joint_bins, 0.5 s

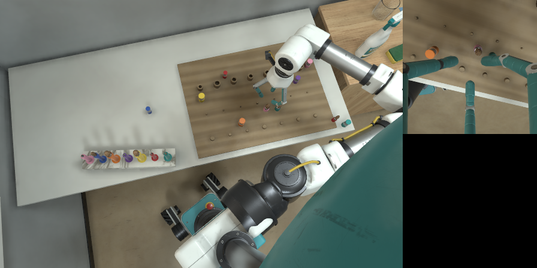R joints 80 109 -82 123 -88 86 -36, 269 -461 176, 0 1 -100, -64 -77 -1, 40, tips 0 -27 199, 23 13 200, -23 14 199. Torso joints 383. Base. Camera 91 1 1212, 20 -16 -97, -62 -79 0

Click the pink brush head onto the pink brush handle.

120 124 91 120 108 88 118 59 128 128 128 128 128 128 128 128 128 130 128 128 128
